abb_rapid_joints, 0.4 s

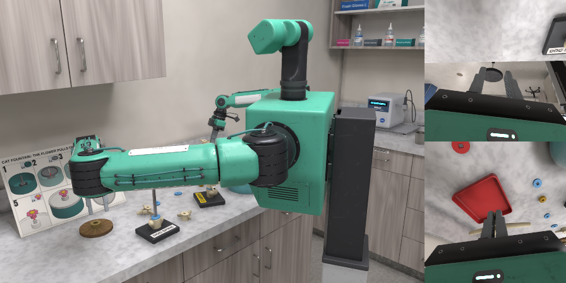R joints 103 84 -110 88 102 -68 -37, 555 -606 161, 25 19 -95, -61 79 0, 4. L joints 87 26 -94 76 92 -111 -172, 622 203 155, -34 31 -89, -67 -74 0, 38. Torso joints 760. Base. Camera -117 1036 679, 36 -89 -28, -93 -37 -3
T_ROB_R: MoveAbsJ [102.8,83.9,-110.0,87.9,102.0,-67.8,-36.7], vmax, fine, tool0;
T_ROB_R: g_MoveTo 4.1;
T_ROB_L: MoveAbsJ [86.9,26.5,-93.6,76.4,92.0,-111.2,-171.8], vmax, fine, tool0;
T_ROB_L: g_MoveTo 37.6;
Set_torso [760.5];
Set_base [0.0,0.0,0.0];

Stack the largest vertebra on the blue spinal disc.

T_ROB_R: MoveAbsJ [105.8,77.7,-112.4,93.0,105.2,-69.3,-44.3], vmax, fine, tool0;
T_ROB_R: g_MoveTo 0.2;
T_ROB_L: MoveAbsJ [87.2,26.5,-93.9,76.5,92.3,-111.2,-171.7], vmax, fine, tool0;
Set_torso [758.9];
Set_base [0.0,-0.1,0.0];
